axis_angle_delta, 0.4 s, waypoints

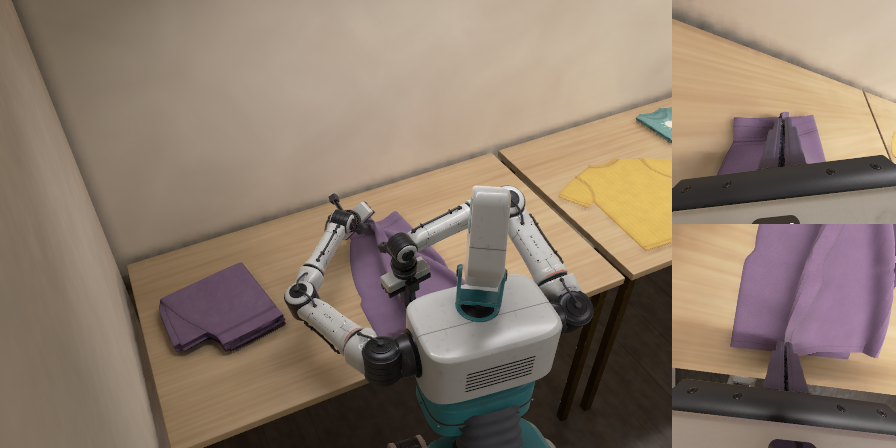R 307 76 876, 4 -11 -99, 20 -97 12, 2. L 728 68 857, 61 -48 -63, 6 -77 64, 4. Base. Camera -835 524 2278, 73 -16 -66, -27 -96 -6

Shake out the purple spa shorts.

right position: -0.6 3.2 -3.2; rotation: -0.98 0.17 -0.04 1.1; gripper: 0.0
left position: -0.3 1.3 -1.3; rotation: -0.88 0.38 -0.29 1.8; gripper: 0.0
base: 0.0 0.0 0.0
